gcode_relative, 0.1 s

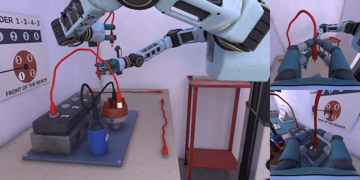R 590 -37 225, 57 82 -9, 82 -57 4, 3, tips 18 -8 132, 19 11 132, -19 14 131, -19 -13 131. L 496 30 383, -25 -97 -1, -97 25 -1, 3, tips 18 9 132, 19 -10 132, -19 -13 131, -19 14 131. Base. Camera 201 746 366, 26 -93 -28, -96 -26 -2

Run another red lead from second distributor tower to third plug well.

T1 G91 G1 X2.1 Y1.9 Z1.3 A0.9 B-0.2 C0.5 S0.0
T2 G91 G1 X2.5 Y-0.2 Z-0.1 A0.4 B-0.2 C-1.4 S0.0
